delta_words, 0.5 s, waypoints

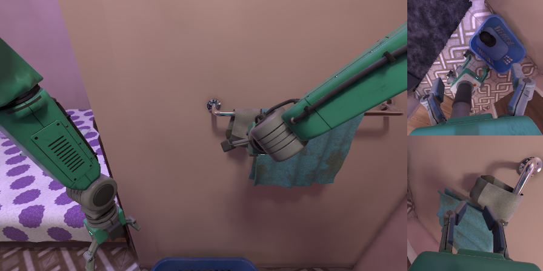R 135 295 475, 1 57 82, 1 -82 57, 35. L -235 524 299, 1 100 0, 59 0 81, 116. Base. Head 0 30. Camera 1397, 0 50 86, 100 0 0

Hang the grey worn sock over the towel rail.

R left 2 up 26 near 102 tipaway 0 L right 0 tipaway 0 B500500500
